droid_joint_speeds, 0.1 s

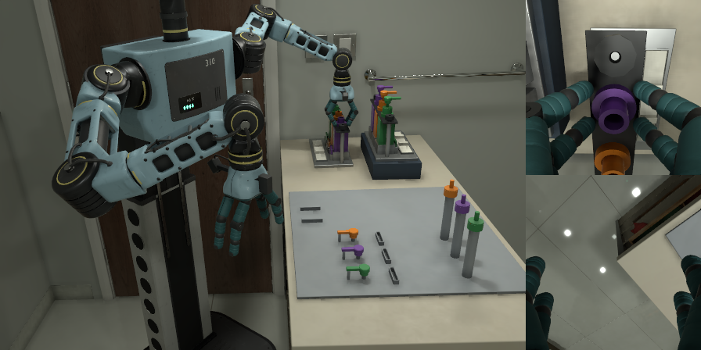R joints 55 45 -44 104 70 -114 -44, 471 -231 247, 0 0 -100, 0 100 0, 112, tips 19 -66 131, 19 66 131, -19 66 131, -19 -66 131. L joints 70 129 -98 102 98 -64 9, 155 629 153, 1 0 -100, -78 -62 0, 33, tips 19 24 130, 19 -25 131, -19 -24 131, -19 27 131. Torso joints 787. Base. Camera 991 -797 720, -59 69 -43, 77 63 -4

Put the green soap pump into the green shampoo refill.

[0.00, 0.00, 0.00, 0.00, 0.00, 0.00, 0.00, 0.00, 0.000, 0.000, 0.000, 0.000, 0.000, 0.000, 0.000, 0.000, 0.000, 0.000, 0.000, 0.000, 0.00, 0.00, 0.00, 0.00, 0.00, 0.00, 0.00, 0.66, 0.000, 0.000, 0.000, 0.000, 0.010, 0.001, 0.000, 0.000, 0.000, 0.000, -0.010, 0.001, 0.000, 0.000, 0.000, 0.00]
